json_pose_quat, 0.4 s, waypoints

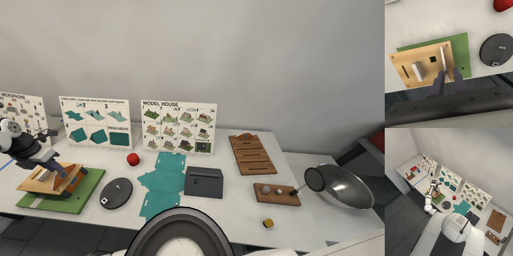R 620 475 164, 0 0 -100, -29 -96 0, 22. Base. Camera 250 -17 651, 70 -15 -70, -21 -98 0
{"arm": {"position": [0.620, 0.475, 0.164], "rotation": [0.001, -0.990, 0.144, -0.001], "gripper": 0.022}, "base": [0.000, 0.000, 0.000]}

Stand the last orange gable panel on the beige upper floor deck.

{"arm": {"position": [0.603, 0.383, 0.177], "rotation": [-0.001, -0.998, 0.065, 0.000]}}
